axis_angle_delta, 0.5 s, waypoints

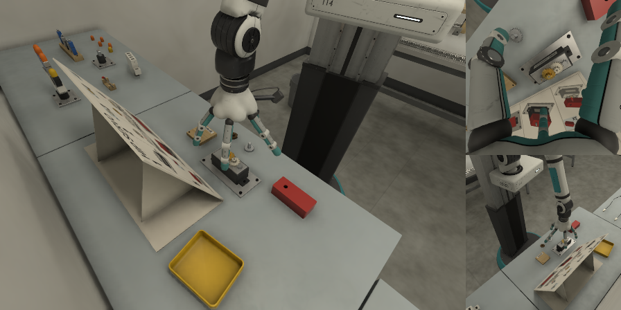R 501 -95 929, 0 0 -100, 98 -19 0, 158, tips 0 -89 146, 113 -37 129, 52 73 146, -53 73 147, -112 -36 129. Base. Camera 862 157 1334, -57 -39 -73, -59 81 3

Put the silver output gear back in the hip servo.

position: -1.4 -0.1 0.0; rotation: -0.39 0.92 -0.05 0.5; gripper: 12.7; thumb: 0.0 1.8 0.0; index: -0.1 0.1 0.1; middle: -1.1 -1.6 0.0; ring: 1.2 -1.7 0.0; little: 0.0 0.1 0.0
base: 0.0 0.0 0.0
